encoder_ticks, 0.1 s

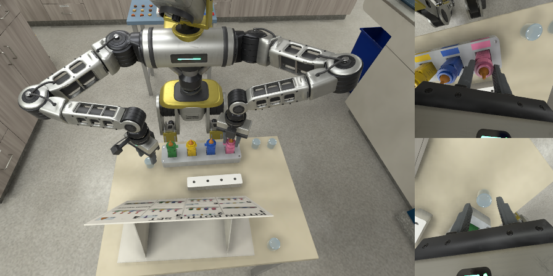R joints 72 54 -89 134 -107 88 118, 301 -170 901, 1 0 -100, -61 -80 0, 50. L joints 106 43 -118 140 -96 71 -109, 268 143 930, 0 1 -100, 41 91 1, 35. Torso joints 431. Base. Camera 747 8 1614, -59 6 -81, 7 100 2
2869,2660,1038,3572,829,3047,3386,50,3251,2540,705,3642,959,2853,808,35,431,0,0,2048

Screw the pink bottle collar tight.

2869,2661,1038,3571,830,3047,3386,50,3250,2542,703,3643,954,2846,679,26,431,0,0,2048
